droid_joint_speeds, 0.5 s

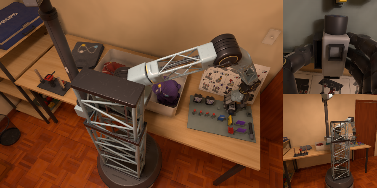R joints 70 60 15 82 -19 42 -145, 440 -664 53, 0 3 -100, -12 99 3, 53, tips 0 -40 176, 30 36 178, 0 36 178, -30 36 178. Torso joints 580. Base. Camera -507 -310 1181, 57 22 -79, 36 -93 0

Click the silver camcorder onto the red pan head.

[0.01, -0.03, 0.01, 0.01, 0.00, 0.02, 0.00, 0.75, 0.000, 0.001, -0.001, 0.000, -0.002, -0.002, 0.000, -0.004, -0.002, 0.000, -0.004, -0.002, 0.000, 0.000, 0.000, 0.000]
